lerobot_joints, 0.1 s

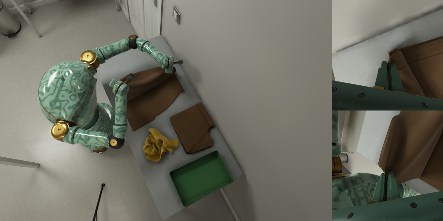R joints 112 3 -66 103 -97 98 2, 346 122 995, -34 44 -83, 87 -18 -46, 4. L joints 109 46 -81 80 113 -135 85, 652 396 897, 14 42 -90, 13 -90 -41, 5. Torso joints 151. Base. Camera 692 -408 2224, -1 33 -94, 98 20 6
{"right_j1.pos": 111.6, "right_j2.pos": 3.4, "right_j3.pos": -66.3, "right_j4.pos": 103.5, "right_j5.pos": -96.8, "right_j6.pos": 97.8, "right_j7.pos": 1.5, "right_grip.pos": 4, "left_j1.pos": 109.5, "left_j2.pos": 45.6, "left_j3.pos": -80.6, "left_j4.pos": 80.1, "left_j5.pos": 113.0, "left_j6.pos": -135.1, "left_j7.pos": 84.6, "left_grip.pos": 5, "t1.pos": 150.8, "forward.pos": 0.0, "left.pos": 0.0, "turn_left.pos": 0.0}

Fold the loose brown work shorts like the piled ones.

{"right_j1.pos": 113.2, "right_j2.pos": 1.2, "right_j3.pos": -65.5, "right_j4.pos": 101.9, "right_j5.pos": -96.3, "right_j6.pos": 98.0, "right_j7.pos": 2.7, "right_grip.pos": 3, "left_j1.pos": 110.4, "left_j2.pos": 47.1, "left_j3.pos": -80.8, "left_j4.pos": 81.4, "left_j5.pos": 114.2, "left_j6.pos": -136.0, "left_j7.pos": 84.8, "left_grip.pos": 2, "t1.pos": 150.8, "forward.pos": 0.0, "left.pos": 0.0, "turn_left.pos": 0.0}
